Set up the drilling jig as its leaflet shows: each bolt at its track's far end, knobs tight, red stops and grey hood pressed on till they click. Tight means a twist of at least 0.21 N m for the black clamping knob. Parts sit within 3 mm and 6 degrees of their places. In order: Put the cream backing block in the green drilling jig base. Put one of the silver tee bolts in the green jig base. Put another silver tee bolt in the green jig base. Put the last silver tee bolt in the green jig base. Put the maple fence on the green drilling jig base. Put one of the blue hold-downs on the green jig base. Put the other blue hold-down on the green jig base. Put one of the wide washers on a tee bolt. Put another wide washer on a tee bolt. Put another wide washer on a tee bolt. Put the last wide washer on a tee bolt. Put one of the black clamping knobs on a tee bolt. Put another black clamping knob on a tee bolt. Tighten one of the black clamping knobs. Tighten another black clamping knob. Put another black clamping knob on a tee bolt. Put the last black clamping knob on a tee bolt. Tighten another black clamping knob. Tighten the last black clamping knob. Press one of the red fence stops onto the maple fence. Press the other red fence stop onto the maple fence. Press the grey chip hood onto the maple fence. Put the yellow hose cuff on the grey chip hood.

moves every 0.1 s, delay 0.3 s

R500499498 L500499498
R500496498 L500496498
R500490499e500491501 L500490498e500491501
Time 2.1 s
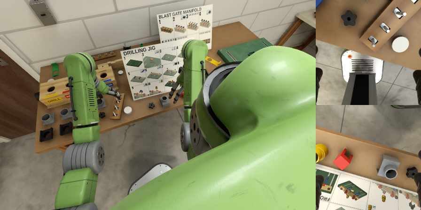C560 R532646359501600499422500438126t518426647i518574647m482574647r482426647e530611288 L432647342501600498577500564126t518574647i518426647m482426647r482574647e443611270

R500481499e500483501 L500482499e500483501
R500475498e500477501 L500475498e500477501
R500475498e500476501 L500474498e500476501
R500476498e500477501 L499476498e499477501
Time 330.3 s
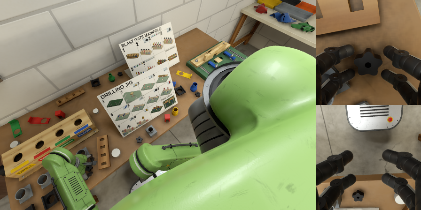C559 R491667268500600499420500440037t519473646i518526646m482526647r482474647e561630284 L407698272498600500509500400035t519526646i518474647m482474646r482526646e455638213

Lt500495500i500505500m500505500r500496500
Lt500501499i500500499m500501500r500496500
L500500500t500495498i500507497m500505498r500497499
Lt500489496i500515495m500513495r500489496
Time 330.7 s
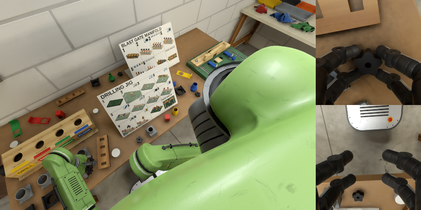C559 R491667268500600499420500440037t519473646i518526646m482526647r482474647e561630284 L407698272498600500509500400018t519516647i518482648m482484647r482516646e455638213

Lt500487496i500517494m500515494r500487495
hold
hold
hold
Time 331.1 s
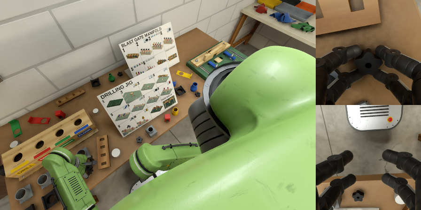C559 R491667268500600499420500440037t519473646i518526646m482526647r482474647e561630284 L407698272498600500509500400016t519516647i518484647m482487646r482514646e455638213

R496500511500491500500 L500490499
R491503523500480500500 L500479499
R486507533500471500500 L500467499
R483509539500466500500 L500461500500499500500t499488495i500518493m500514494r500487494
R481509543501463500500 L498460504500490500500t499486494i500520492m500516493r500485493
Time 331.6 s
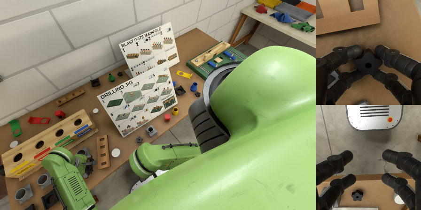C559 R490667270500600499423500437037t519473646i518526646m482526647r482474647e561630282 L407696272498600500509500400015t519515647i518484647m482487646r482514646e455638213

R481510544501462501500 L498466507499479500500t499485493i500521491m500518492r500483492
R480510545501461501500 L498478511499468500500r500484493
R479510545501462501500 L498490513500461499500
R481514542501464500500 L498496513500462499500t499486494
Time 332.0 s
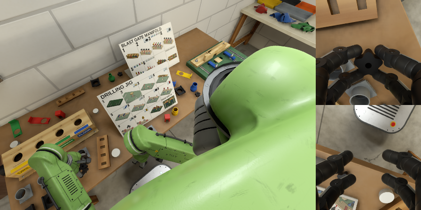C559 R483671289501600499466499406037t519473646i518526646m482526647r482474647e551629271 L407679273498600501519501402015t519515647i518484647m482487646r482513645e453634216

R484520538502468500500 L498497511500468500500
R490527523502480501500 L499498507500477500500
R496531508501492501500 L500498504500485500500
R500527500 L501498501500493500500
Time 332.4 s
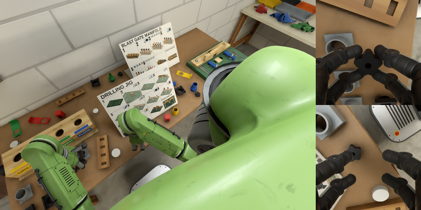C559 R476676305502600499513498401037t519473646i518526646m482526647r482474647e541630272 L406675277498600499561500421014t519514646i518484647m482487646r482513645e450635219

R500518498 L502499499500498500500t499490496i500515494m500512495r500490496
R500509498
R500504499
hold
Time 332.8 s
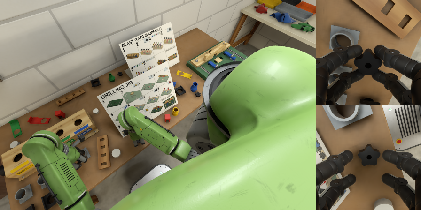C560 R473688312502600499531499405037t519473646i518526646m482526647r482474647e537633273 L406674280499600498579500438014t519514646i518484647m482487646r482513645e449635221

hold
hold
hold
hold
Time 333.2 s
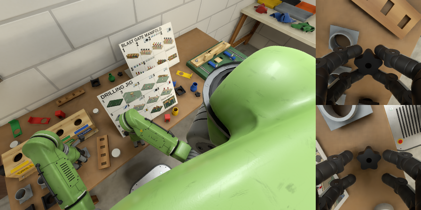C559 R472690312501600500531500405037t519473646i518526646m482526647r482474647e537634273 L406674280499600498579500439015t519515646i518484647m482487646r482513645e448635222

R501500499
R501501499 L501499499
R501502499
R501501499
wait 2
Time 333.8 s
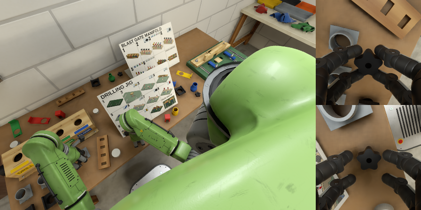C559 R472691312501600500531500405037t519473646i518526646m482526647r482474647e537634273 L406674280499600498579500439015t519515646i518484647m482487646r482513645e448635221

R502508499
R502515499500499500500
R502515499
R501510499
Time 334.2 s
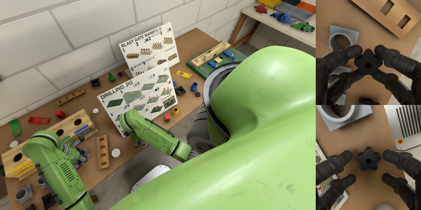C559 R473692312501600500531500405037t519473646i518526646m482526647r482474647e538634273 L406674280499600498579500439015t519515646i518484647m482487646r482513645e448635221

hold
hold
hold
Rt500505500i500495500m500494500r500506500
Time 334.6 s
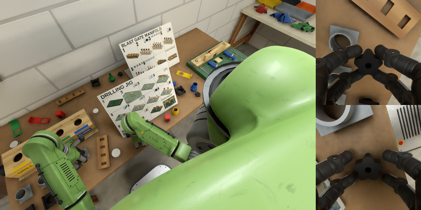C560 R473697311501600500531499405037t519473646i518526646m482526647r482474647e538635273 L406674280499600498579500439015t519515646i518484647m482487646r482513645e448635221

Rt500511500i500489500m500489500r500511500
Rt500512500i500488500m500488500r500512500
Rt500503500i500498500m500498500r500502500
Rt500504498i500493497m500493497r500507497
Rt500507497i500487495m500488495r500511495
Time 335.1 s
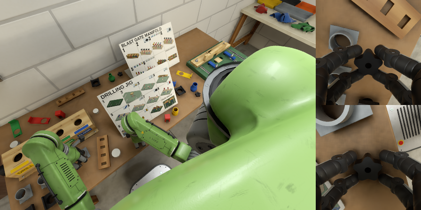C559 R473697311501600500531500405023t519481647i518520647m482519647r482481647e538635273 L406674280499600498579500439015t519515646i518484647m482487646r482513645e448635221

Rt500505498i500491497m500492497r500508497
Rt500506498i500490497m500494498r500507498
Rt500508497i500489496m500495498r500507498
Rt500509497i500488496m500494498
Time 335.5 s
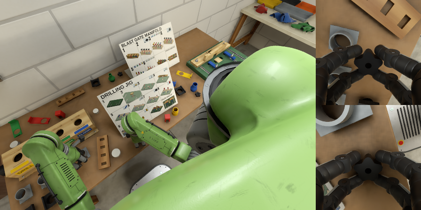C560 R473697311501600500531500405017t519483646i518516646m482513645r482487645e538635273 L406674280499600498579500439015t519515646i518484647m482487646r482513645e448635221

Ri500488495r500507497
R500495500i500487495 L504495495t499489496i501516494m501512495r501490496e504494494
R500486500 L511489486i501516494m501512495r501490496e510488486
R501473500 L515485482i501515494m501512496r501490497e513485482
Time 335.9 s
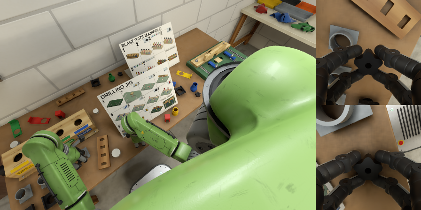C560 R473697311501600500531500405017t519484646i518516646m482512645r482487645e538635273 L406674280499600498579500439015t519515646i518484647m482487646r482513645e448635221

R502462500 L514485484t499488495i501516494m501513495r501489496e511486484
R501459501500494500500t499509496m500493497r500509496 L509490490t499487495i501518493m501515494r501487495e507490490
R500463502500485500500t499510496i500484494m500491497r500511496 L504496496t499488496i501516494m501513495r501488496
R500474505500474500500t499511495i500482492m500489495r500512495 Li501515494m501512495r501489496
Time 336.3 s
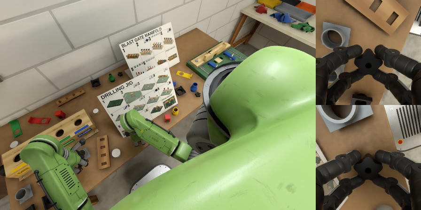C559 R473687312501600500531500405017t519484646i518516646m482512645r482487645e538633273 L411669274498600499579501439015t519515647i518484647m482487646r482514646e453630215

R501488507500464499500t499512495i500481492m500488495r500513495 Lt499489495i501515494m501511495r501489496
R502497508500459499500 Li501515494m501511495r501489495
R503498507500458500500 Li501515494m501512495r501489495
R503497507500458500500 Li501515495m501512496r501490496
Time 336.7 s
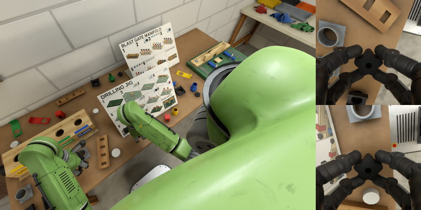C559 R473676314500600500556500417016t519484646i518516646m482512645r482488645e536629274 L412669274499600499579500439015t519515647i518484647m482487646r482513646e454629214

R503498507501458500500 Li501515494m501512496r501490496
R502498508501457500500 Li501515494m501512495r501490496
R502498508500457500500 Li501516494m501512495r501490496
R501498509500458500500 Li502516494m502512495r502490496
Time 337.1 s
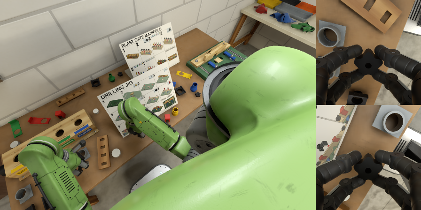C559 R473675318501600501594500465016t519484646i518516646m482512645r482488645e535626274 L412669273499600498579500439015t519515646i518484647m482487646r482513646e454629214

R502498508500458500500 Li502516494m502512495r502490496
R502498507500458501500 L500499499i502516494m502512495r502490496
R502498506500459501500 Li502516494m502512495r502490496
R502498506500463500500 Li502516494m502512495r502490496
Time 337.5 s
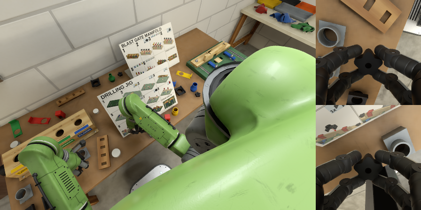C559 R472675322500600501597500526016t519484646i518516646m482512645r482488645e534623274 L412669273499600498579500439015t519515646i518484647m482487646r482513646e454629214

R502499505501470500500 Li502516494m502512495r502490496
R502499504501478500500 Li502516494m502512495r502490496
R501499502500486500500 Li502516494m502512495r502490496
R500499501500493500500 Li502516494m502512495r502490496
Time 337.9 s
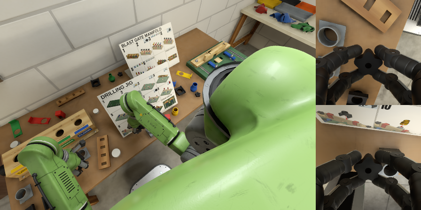C559 R472674324499600500567500574016t519484646i518516646m482512645r482488645e533620275 L412668273499600498579500439015t519515646i518484647m482487646r482513646e454629214

Rt500508497i500487495m500495498r500506498 Li502516494m502512495r502490496
Li502516494m502512495r502490496
R501499499500500500500 Li502516494m502512495r502490496
Li502516494m502512495r502490496
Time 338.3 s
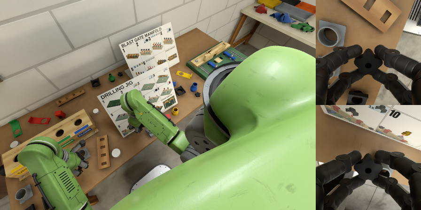C559 R472674325499600501553500585016t519484646i518516646m482512645r482488645e533619275 L412668273499600498579500439015t519515646i518484647m482487646r482513646e454629214

Li502516494m502512495r502490496
Li502516494m502512495r502490496 B500499500
Li502516494m502512495r502490496 B500496500
Li502516494m502512495r502490496 B500492500
Li502516494m502512495r502490496 B500488500
Li502516494m502512495r502490496 B500483500
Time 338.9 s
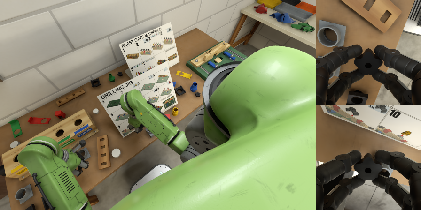C559 R472674325499600501553500585016t519484646i518516646m482512645r482487645e533619275 L412668273499600498579500439015t519515646i518484647m482487646r482513646e454629214

Li502516494m502512495r502490496 B500479499
Li502516494m502512495r502490496 B500475499
Li502516494m502512495r502490496 B500471500
Li502516494m502512495r502490496 B500467500
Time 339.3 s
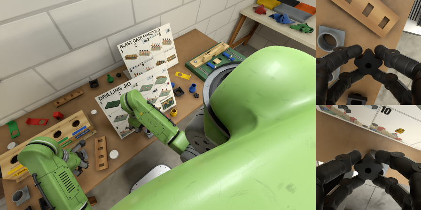C559 R472674325500600501553500585016t519484646i518516646m482512645r482487645e533619276 L412669274499600499579500439015t519515646i518484647m482487646r482513646e454629215

Li502516494m502512495r502490496 B500463499
Li502516494m502512495r502490496 B500460499
R502500501 Lt498489496i502516494m502512495r502490496 B500456500
Li502516494m502512495r502490496 B500453500
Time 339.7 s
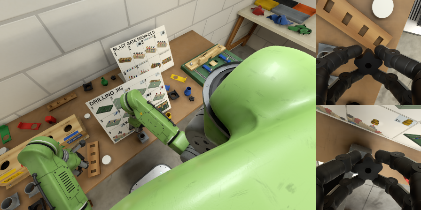C559 R472674325499600501553500585016t519484646i518516646m482512645r482487645e533619275 L412669274499600499579500439015t519515646i518484647m482487646r482513645e454629215

Li502516494m502512495r502490496 B500450499
Li502515494m502512495r502490496 B500447499
Ri501486495m501495499r501507498 Li502515494m502512495r502490496 B500444499
Li502515494m502512495r502490496 B500441499
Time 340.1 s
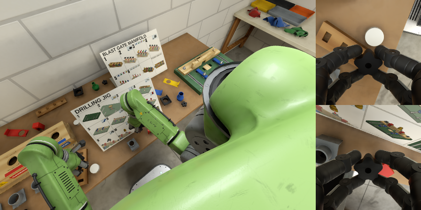C559 R472674325499600501553500585016t519484646i518516646m482512645r482487645e533619275 L412669274499600499579500439015t519515647i518484647m482487646r482513646e454629215

Li502515494m502512495r502490496 B500439499
Li502515494m502512495r502490496 B500437499
Li502515494m502512495r502490496 B500435499
Li502515494m502512495r502490496 B500434499
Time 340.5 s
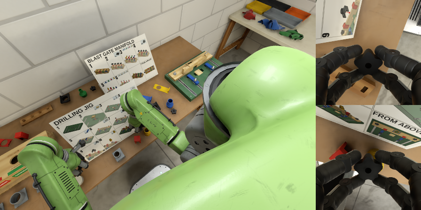C559 R472674325499600501553500585016t519484646i518517646m482512645r482487645e536619277 L412669273499600499579500439015t518515647i518484647m482487646r482513646e457629217

Li502515494m502512495r502490497 B500432499
Li502515494m502512495r502490497 B500431499
Li502515494m502512495r502490496 B500430499
Li502515494m502512495r502490496 B500430499
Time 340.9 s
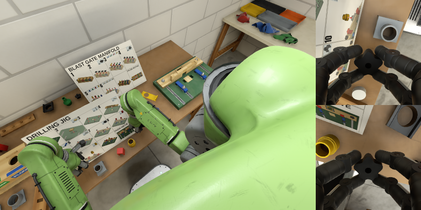C559 R472674325499600501553500585016t519484646i518517646m482512645r482487646e533619275 L412668273499600498579500439015t518515647i518484647m482487646r482513646e454629214

Li502515494m502512495r502490496 B500430499
Li502515494m502512495r502490496 B500430499
Li502515494m502512495r502490496 B500430499
Rt499509496i501486494m501495498r501507497 Li502515494m502512495r502490496 B500430499
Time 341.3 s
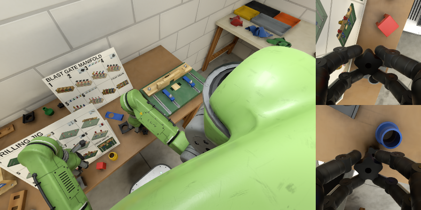C559 R472674325499600500553500585016t519484646i518517646m482512645r482487646e535619277 L412668273499600498579500439015t518515647i518484647m482487646r482513646e456629217

Li502515494m502512495r502490496 B500431499
Li502515494m502512495r502490496 B500432499
Ri501486494m501495498r501506497 Li502515494m502512495r502490496 B500433499
Ri501486495m501495498r501506498 Li502515494m502512495r502490496 B500434499
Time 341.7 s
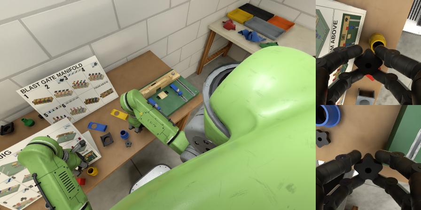C559 R472674325499600501553500585016t519484646i518517646m482512645r482487646e533619275 L412668273499600498579500439015t518515647i518484647m482487646r482513646e454629214

Ri501486495m501495498r501506498 Li502515494m502512495r502490496 B500436499
Ri501486495m501495498r501506498 Li502515494m502512495r502490496 B500439499
Ri501486494m501495498r501507497 Li502515494m502512495r502490496 B500441499
Ri501486494m501495498r501507497 Li502515494m502512495r502490496 B500443499
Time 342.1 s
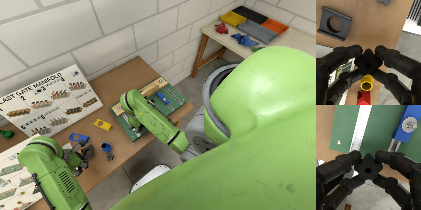C560 R472674325499600500553500585016t519484646i518517646m482512645r482487645e535619277 L412668273499600498579500439015t518515647i518484647m482487646r482513646e456629216

Ri501486494m501495498r501507497 Li502515494m502512495r502490496 B500446499
Ri501486495m501495498r501506498 Li502515494m502512495r502490496 B500449500
Ri501486495m501495498r501506498 Li502515494m502512495r502490496 B500452500
Ri501486495m501495498r501506498 Li502515494m502512495r502490496 B500455499
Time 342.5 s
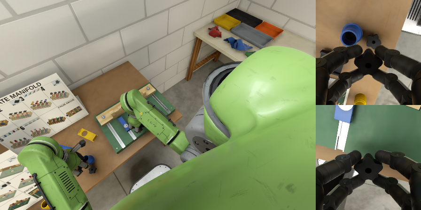C560 R472674325499600500553500585016t519484645i518517646m482512645r482488645e534619277 L412668273499600498579500439015t518515647i518484647m482487646r482513646e455629216

Ri501486494m501495498r501506497 Li502515494m502512495r502490496 B500459499
Ri501486494m501495498r501506497 Li502515494m502512495r502490496 B500462499
Ri501486494m501495498r501506497 Li502515494m502512495r502490496 B500466500
Ri501486494m501495498r501506498 Li502515494m502512495r502490496 B500470500
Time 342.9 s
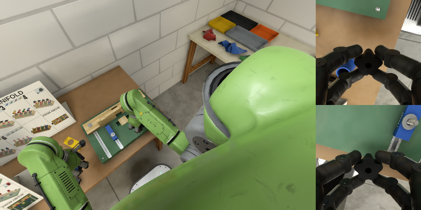C560 R472674325499600500553500585017t519484645i518517646m482512645r482487645e534619276 L412668273498600498579500439015t518515647i518484647m482487646r482513646e455629215

Ri501486494m501495498r501506498 Li502515494m502512495r502490496 B500474500
Ri501486494m501495498r501506498 Li502515494m502512495r502490496 B500478499
Ri501486495m501495499r501507498 Li502515494m502512495r502490496 B500482500
Ri501486495m501495499r501507498 Li502515494m502512495r502490496 B500487500
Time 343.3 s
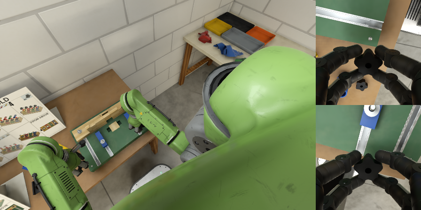C560 R472674324499600500553500585016t519484645i518516645m482512645r482487645e533619275 L412668273498600498579500439015t518515647i518484647m482487646r482513646e454629215

Ri501486495m501495499r501507498 Li502515494m502512495r502490496 B500491500
Ri501486495m501495498r501506498 Li502515494m502512495r502490496 B500495500
Ri501486495m501495498r501506498 Li502515494m502512495r502490496
Ri501486495m501495498r501506498 Li502515494m502512495r502490496
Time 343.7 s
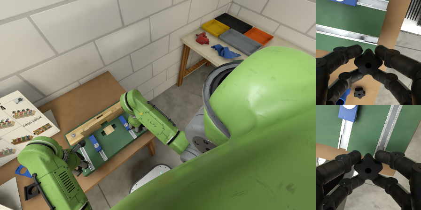C560 R471674324499600500553500585017t519484645i518517646m482512646r482487645e532619275 L412668273498600498579500439015t518515647i518484647m482487646r482513646e453629214

Ri501486495m501495498r501506498 Li502515494m502512495r502490496
Ri501486495m501495498r501506498 Li502515494m502512495r502490496
Ri501486495m501495498r501506498 Li502515494m502512495r502490496
Ri501486495m501495498r501506498 Li502515494m502512495r502490495
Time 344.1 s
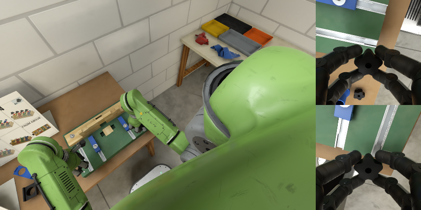C560 R472674325499600500553500585017t519484645i518517646m482512646r482487645e532619275 L412668273499600498579500439015t518515647i518484647m482487646r482513646e453629214

Ri501486495m501495498r501506498 Li502515494m502512495r502490495
Ri501486495m501495498r501506498 Li502515494m502512495r502490496
Ri501486495m501495498r501506498 Lt499488495i502515494m502512495r501490496
Ri501486495m502495498r502506498 Li501515494m501512495r501490496
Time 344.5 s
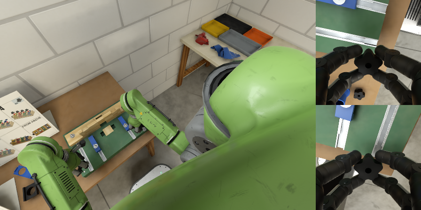C560 R472674325499600500553500585017t519484645i518517646m482512646r482487645e533619275 L412668273499600498579500439015t518515647i518484647m482487646r482513645e454629214

R499499499i501486495m502495498r502506498 L499499501i501515494m501512495r501490496
R489496501502496501500i501486495m502495498r502506498 L493498509501500501500i501515494m501512495r501490496e495497508
R477495503505493502500i501486495m502495498r502506498 L484499519502500501500i501515494m501512495r501490496e489497516
R466495505507490504500i501486495m502495498r502506498 L475502530503499502500i501515494m501512495r501490496
